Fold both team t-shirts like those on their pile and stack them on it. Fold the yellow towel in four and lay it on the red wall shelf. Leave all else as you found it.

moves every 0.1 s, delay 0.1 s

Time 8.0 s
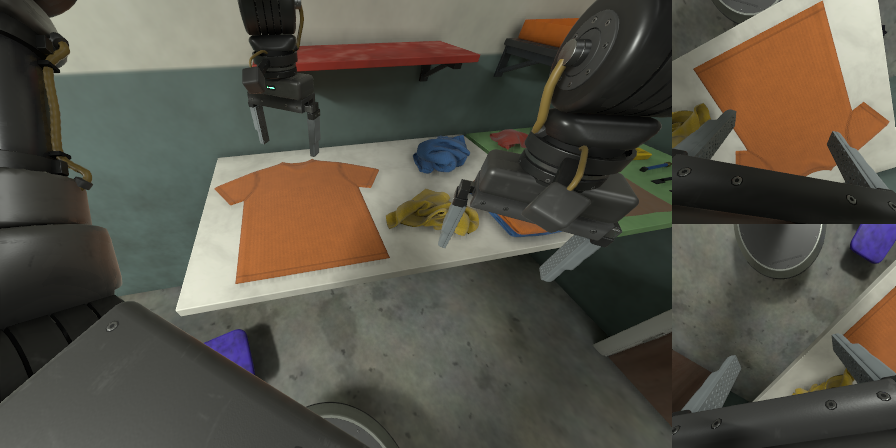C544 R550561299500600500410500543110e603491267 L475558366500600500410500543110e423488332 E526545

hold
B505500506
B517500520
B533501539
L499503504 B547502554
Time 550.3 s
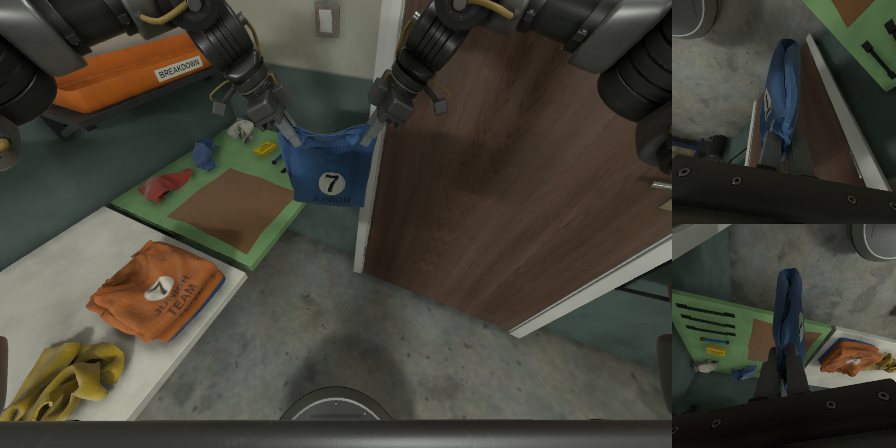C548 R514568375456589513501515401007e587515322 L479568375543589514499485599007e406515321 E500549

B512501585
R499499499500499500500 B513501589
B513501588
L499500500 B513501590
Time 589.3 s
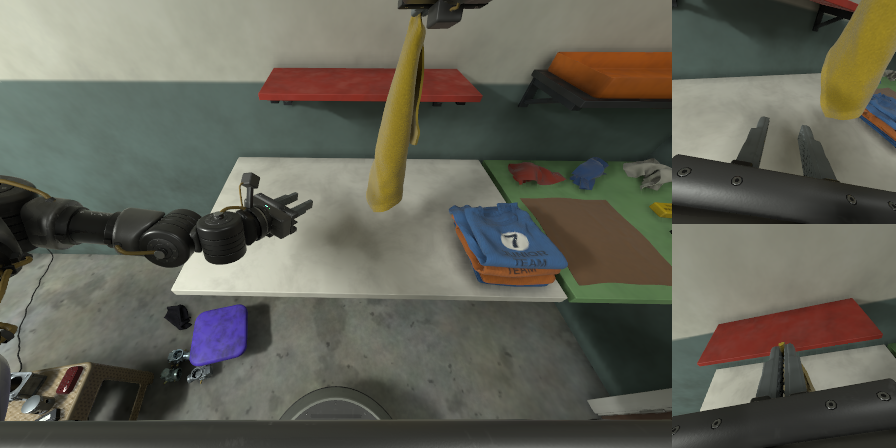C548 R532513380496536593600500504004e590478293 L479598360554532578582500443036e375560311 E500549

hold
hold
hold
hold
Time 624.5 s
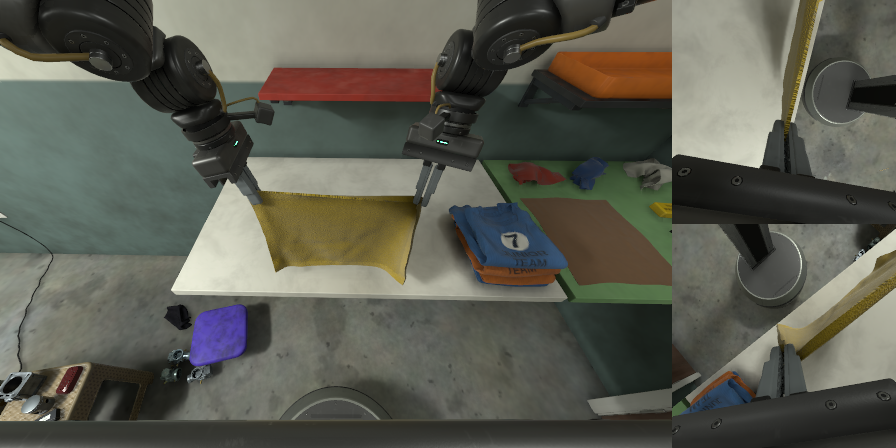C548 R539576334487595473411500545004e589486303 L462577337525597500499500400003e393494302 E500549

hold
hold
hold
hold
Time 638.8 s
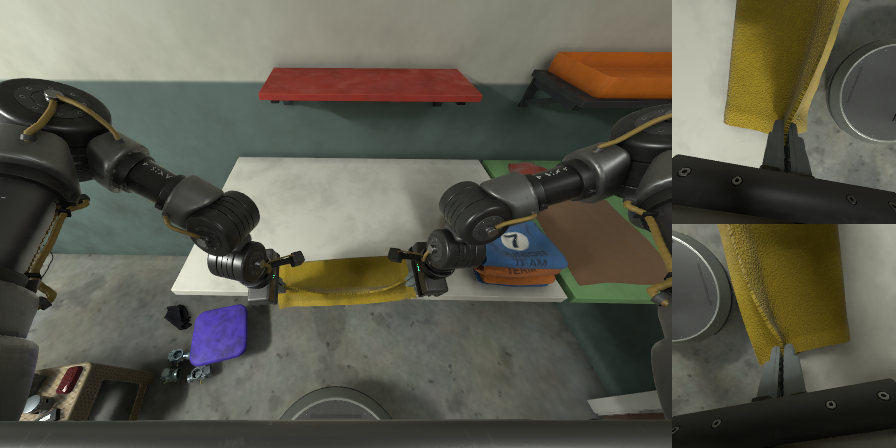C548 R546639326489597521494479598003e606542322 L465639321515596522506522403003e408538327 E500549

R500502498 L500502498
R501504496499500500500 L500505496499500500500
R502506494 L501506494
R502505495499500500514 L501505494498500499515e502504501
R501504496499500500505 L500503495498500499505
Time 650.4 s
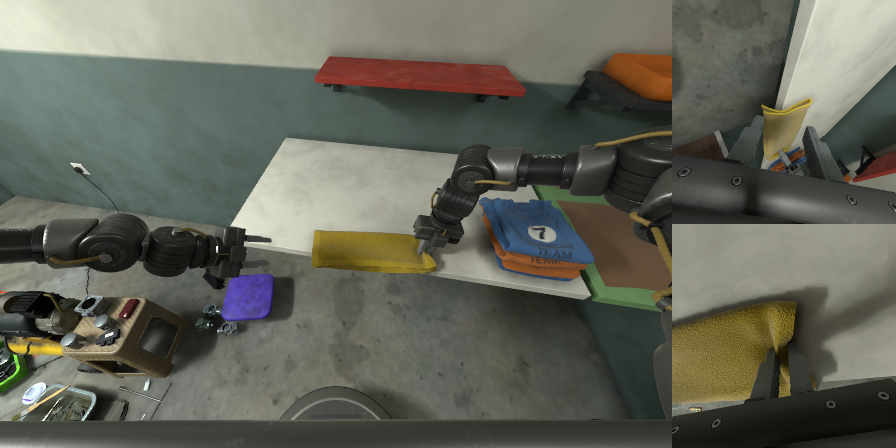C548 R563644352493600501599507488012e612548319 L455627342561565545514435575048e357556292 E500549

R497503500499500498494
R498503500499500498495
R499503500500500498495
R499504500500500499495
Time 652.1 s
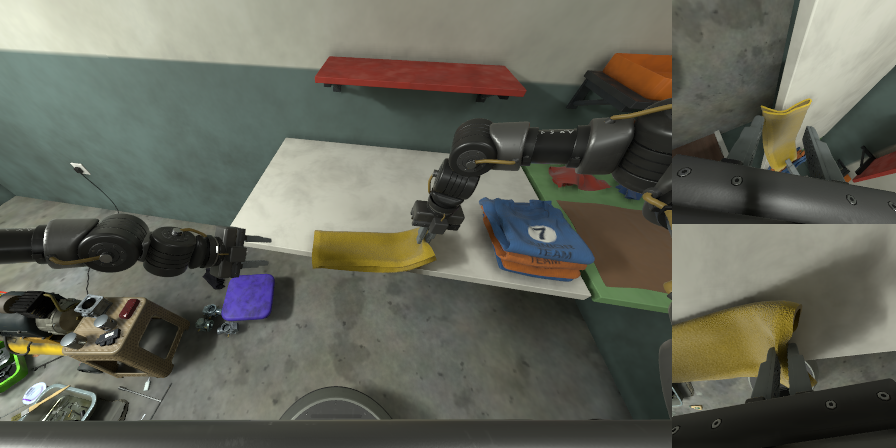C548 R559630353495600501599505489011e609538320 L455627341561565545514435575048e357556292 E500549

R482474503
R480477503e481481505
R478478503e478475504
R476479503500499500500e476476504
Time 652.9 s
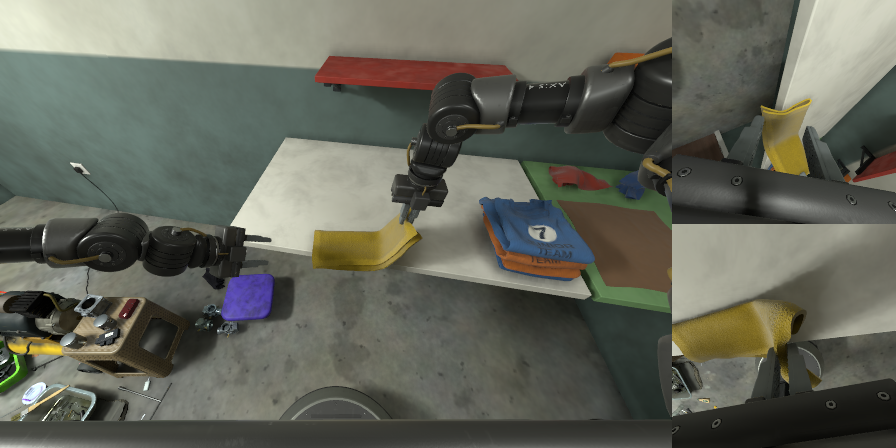C548 R542613355495600501599505490011e595524323 L455626342561565545514435575048e357556292 E500549

R466493502500499499500
R471496502500499499500
R480499501500499499500
R490500500
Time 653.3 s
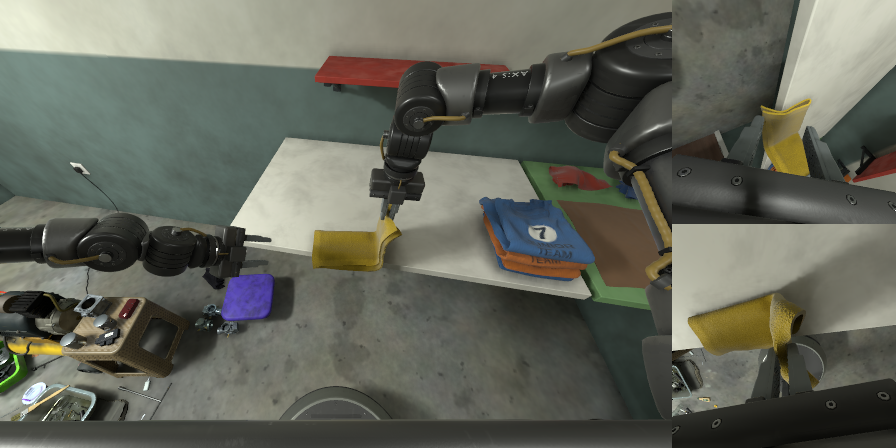C548 R530610355498600500600502491011e583522326 L455626341561565545514435575048e357556292 E500549

R497500500
hold
hold
hold
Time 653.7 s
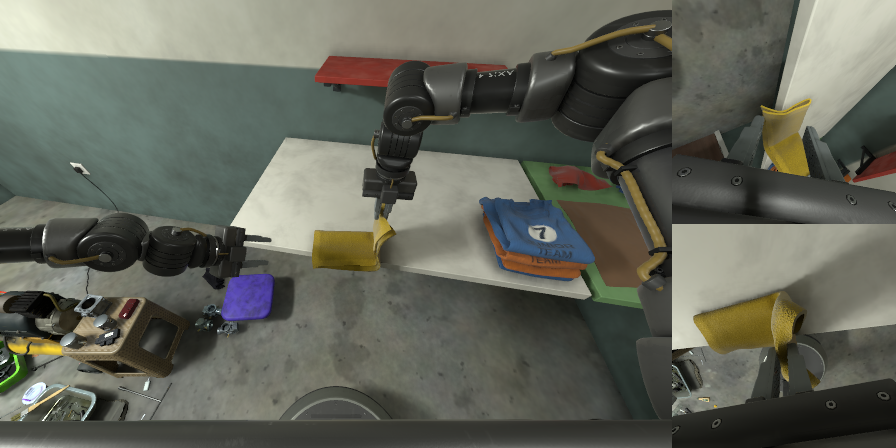C548 R527609356498600500600502491011e580522327 L455626341561565545514435575048e357556292 E500549

hold
hold
R494501500500500499500e490494500
R486502501e480490500
R477503501500499498500e470491501
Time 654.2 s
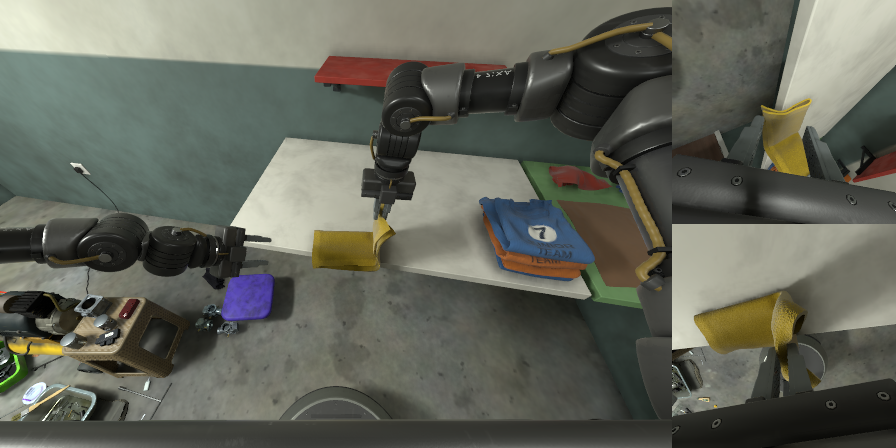C548 R526610356498600500600502491011e579522327 L455626341561565545514435575048e356556292 E500549

R473505502500499497500e466500503
R471507502500499497500e464506504
R473510502500499497500e464508503
R474511501500499497500
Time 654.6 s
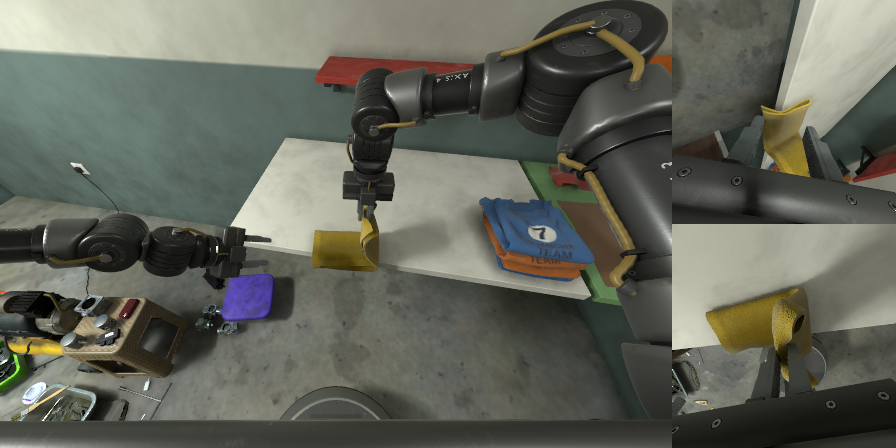C548 R517612356502600499600498492011e567521328 L455627342561565545514435575048e357556292 E500549

R474513501500499496500
R474513501500499496500
R477515502501499497500
R480516502501499497500
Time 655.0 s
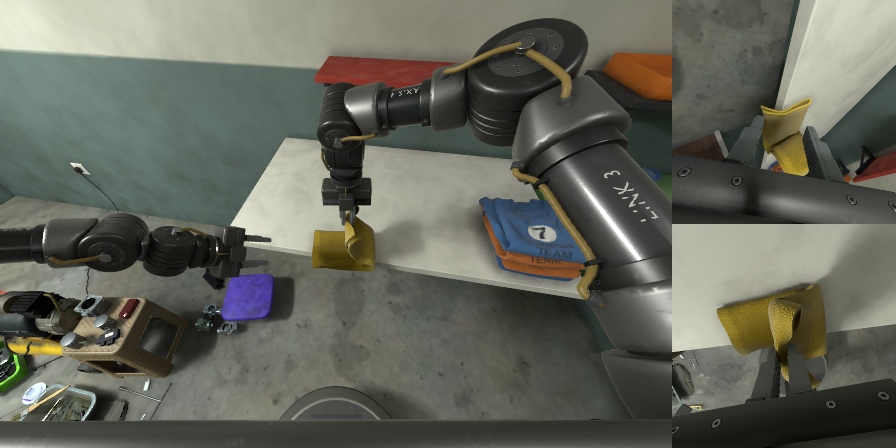C548 R506617357507600499600493494011e552524328 L455626341561565545514435575048e357556292 E500549

R482517501500499497500
R483517500500499497500
R484518501500499497500
R486517501500499497500
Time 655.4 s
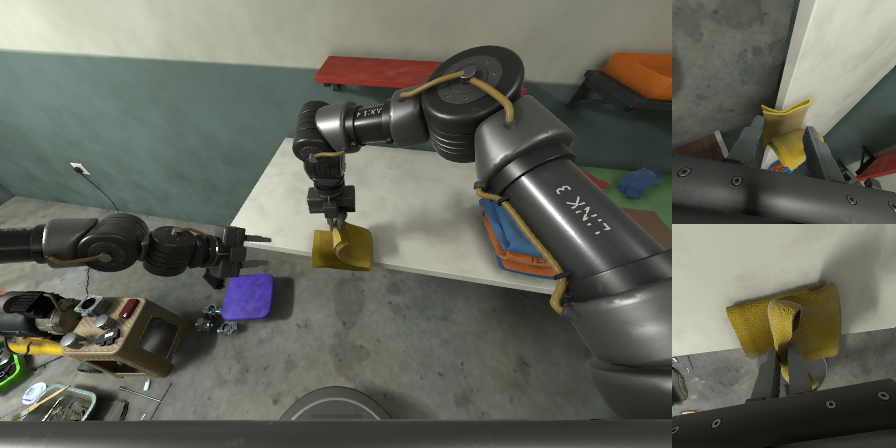C548 R499624358511599499599489495011e540530327 L455626341561565545514435575048e357556292 E500549

R487516501500499497500
R489514500
R491514500500500498500
R493514501500500498500
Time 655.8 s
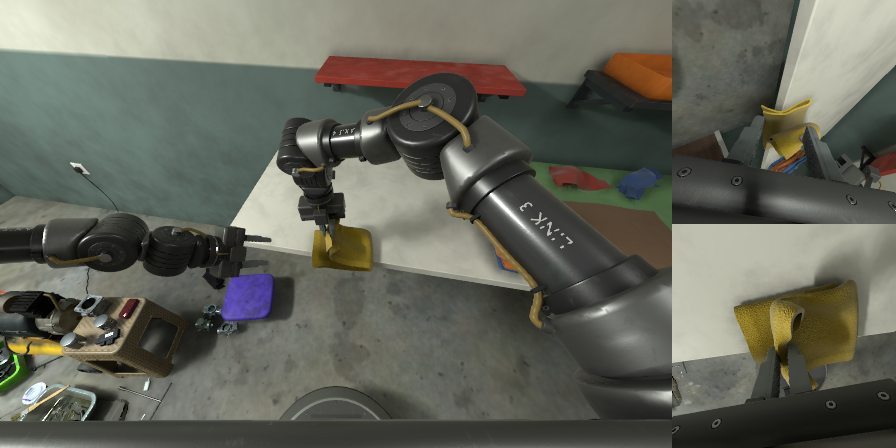C548 R494630358514599499599486496011e531536325 L455626341561565545514435575048e357556292 E500549

R494514501500499497500
R496512501
R498509500
R500504500501500499500
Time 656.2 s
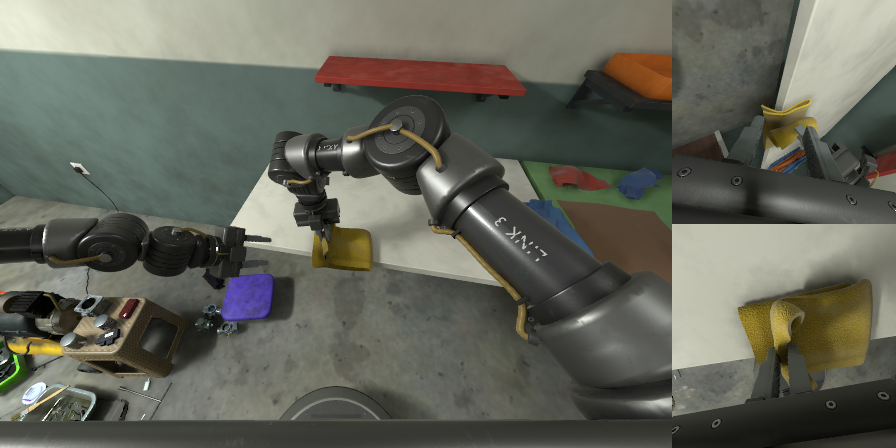C548 R492635358517598499598483497011e524541323 L455626341561565545514435575048e357556292 E500549

hold
hold
R500500500
hold
R501500500499500500504
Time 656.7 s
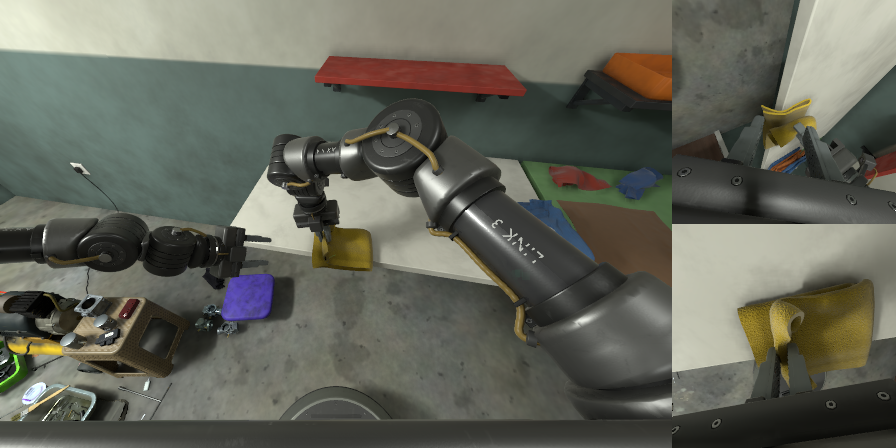C548 R492636358518598500598482497011e524542323 L455626342561565545514435575048e357556292 E500549

hold
R500500499500500501514
R498501499500500502503
R497501500
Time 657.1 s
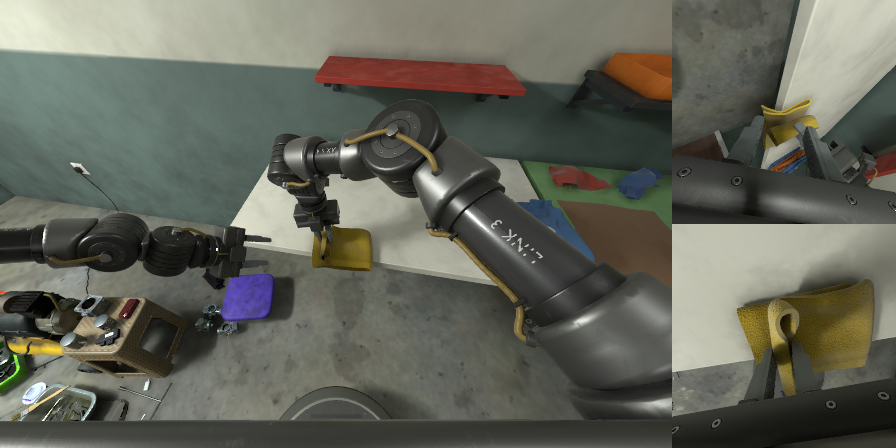C548 R492636358518598499598482497026e524542323 L455626341561565545514435575048e357556292 E500549

R496501500500500502497
R495500500500500502507
R495500500
R493500500500500502511
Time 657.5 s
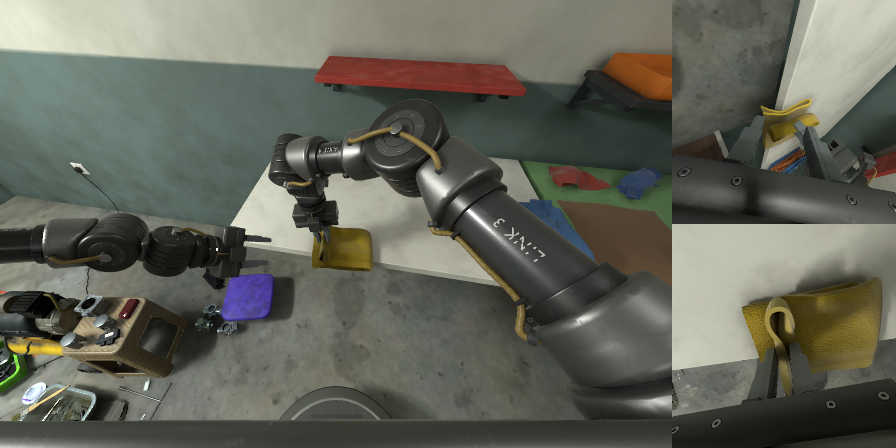C548 R490636358515599499599485497023e524542323 L455626341561565545514435575048e357556292 E500549

R490500501501500504500
R488500501501500505500
R487501501500500505500
R486501501500500504500
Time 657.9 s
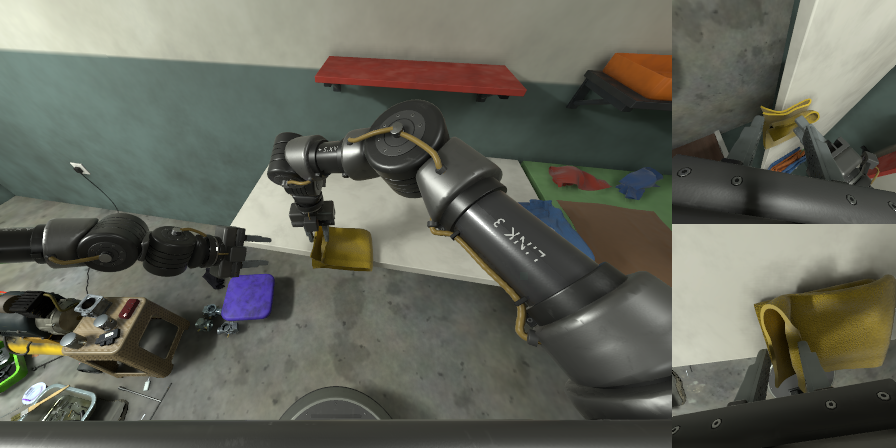C548 R487636358511599500599489497034e525543323 L455626341561565545514435575048e357556292 E500549

R486501500500500504500
R486500500500500505500
R486500500500500506500
R489495500501500507500
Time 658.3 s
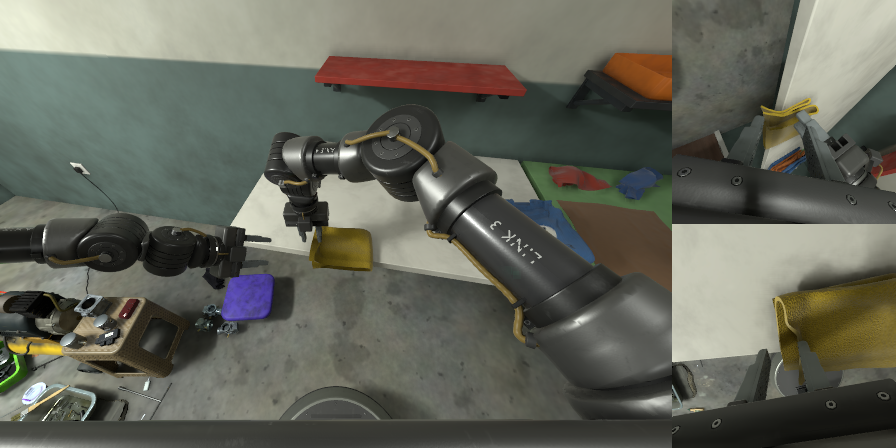C548 R481637359505600499600495497034e524544323 L455626341561565545514435575048e357556292 E500549

R494488500501500509500
R499480500500500509500
R502477499500500508500
R502479499500500506500
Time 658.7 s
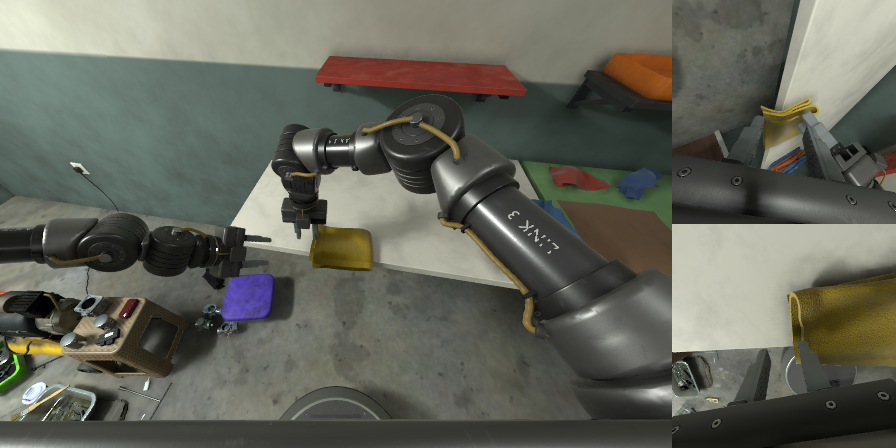C548 R478633359494600500600506497034e531541325 L455626341561565545514435575048e357556292 E500549

R502484499500500504500
R502490499
hold
hold
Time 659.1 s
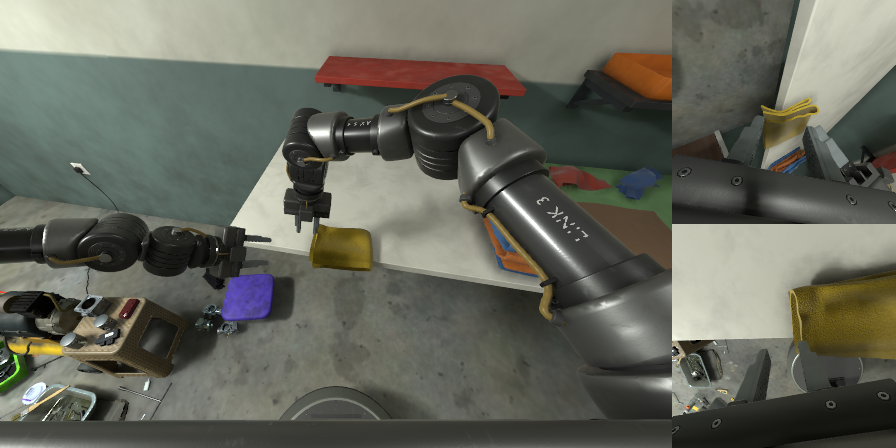C548 R479626358488599500599512497034e537537327 L455626341561565545514435575048e357556292 E500549

hold
R500500500
hold
R503500498500502502504 L500499500500500500504
R507501495501505504500 L501499499
R513501490501508506500 L501500499502499500500
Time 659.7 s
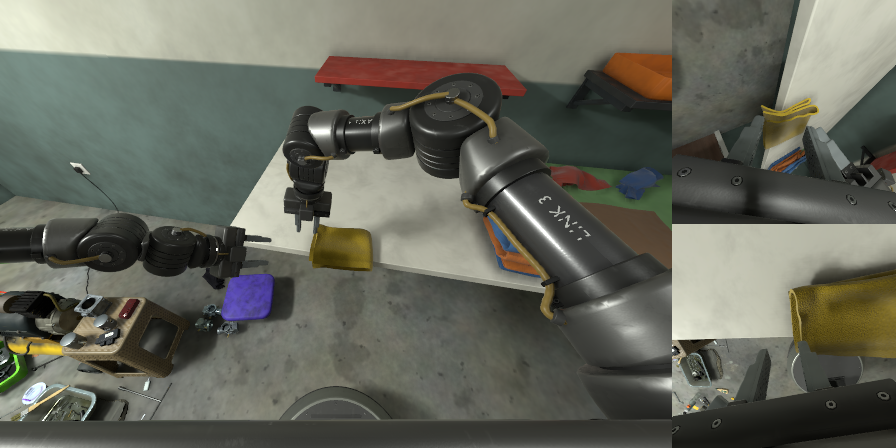C548 R479626358488599500599512496037e539537328 L455626341561565545514435575048e357556292 E500549

R518499485501511508500 L502500499503499500500
R522498482501513510500 L501501498503499500500
R523498481502514511500 L501500498503500500500
R523499482502514511503 L502501498503500500500
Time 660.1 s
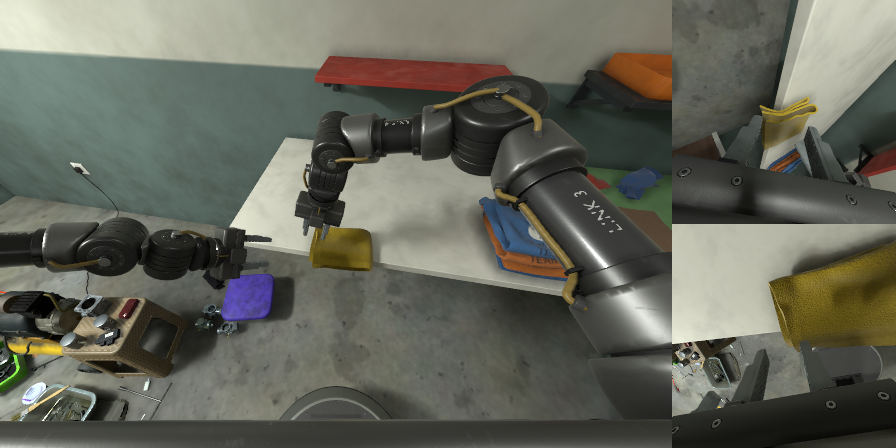C548 R485626353478598505596522483038e556538331 L455626341561564547513433573052e356557291 E500549

R522499484501514511500 L503501499503499500504
R522499485501514511504 L504502499503499500500
R522499486501514511500 L504502499503499500500
R521499486502513511500 L504503498503499500500
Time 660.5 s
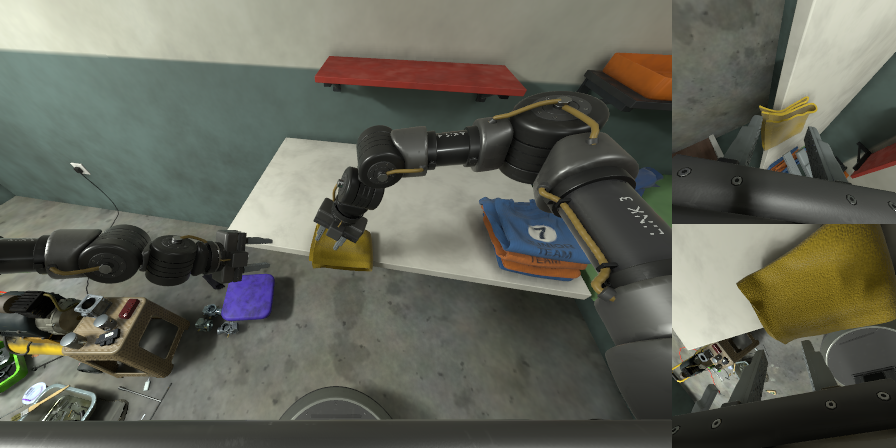C548 R494625347466593513587537466042e576543331 L456627341560562550512430571052e357559291 E500549

R519499487502513511500 L504503498503499500500
R518499487501514511504 L504503498503499500500
R517498488501514510500 L504502499503500500500e502504502
R517500488501514510500 L504502499503500501500
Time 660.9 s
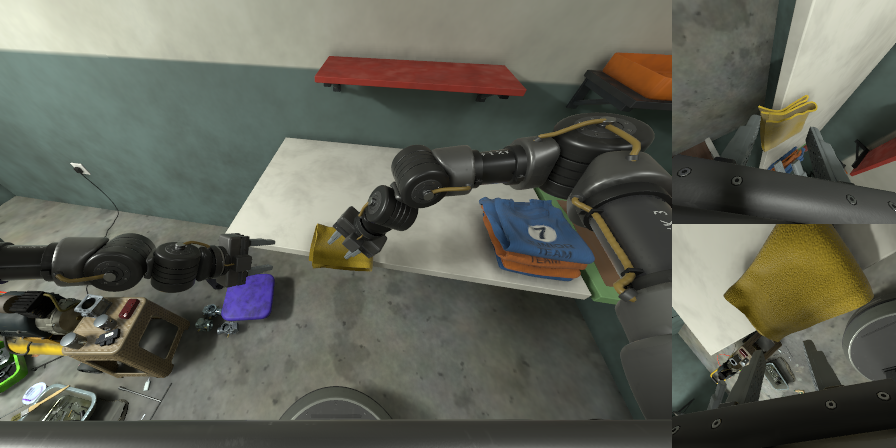C548 R501625342457588521575548454046e592548328 L457628340560560553512428568056e357562291 E500549

R515500490502513511500 L504502499503499501505
R517503490503513511505 L506504498504499500500
R520502489505511512500 L509505498505499500500
R523504486507510513500 L511506497506498500507
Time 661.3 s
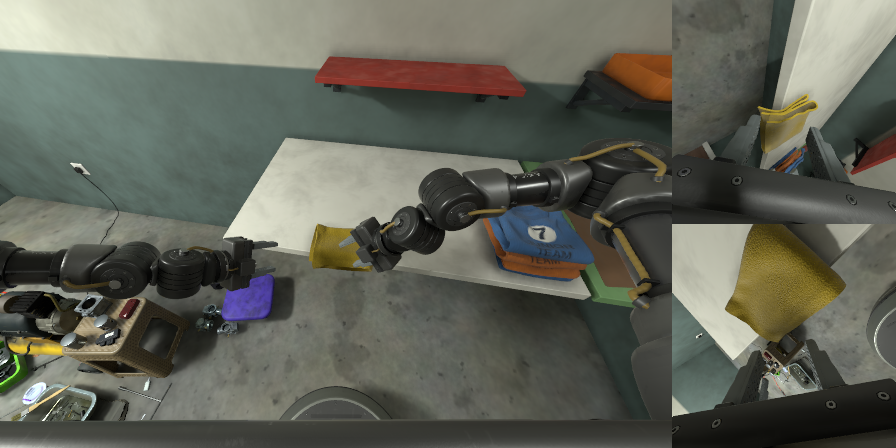C548 R508625337449579533555560442051e604556323 L459629340559558556512425565056e358565292 E500549

R523506485507509513500 L513505496506498500500
R522510485507509513505 L515506495507498500504
R520512487508509513500 L516507497507498500500
R518513490508510513500 L516509498507497500500
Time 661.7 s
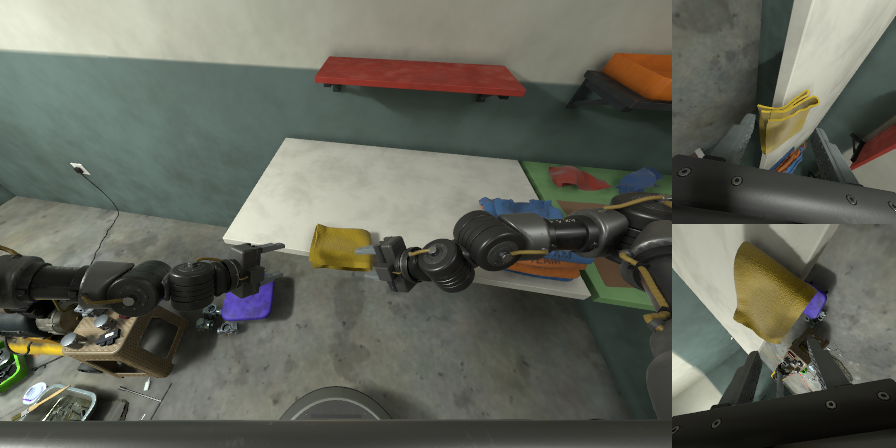C548 R516627332441566547536573442056e622572309 L464632338557553562511420559067e361574293 E500549

R516514493508510513500 L516509498507497500500
R512514496509510512505 L516509498507498500506
R509514498510511511500 L515510498507498500500
R505513501510512508500e487554451 L516511500507497501504
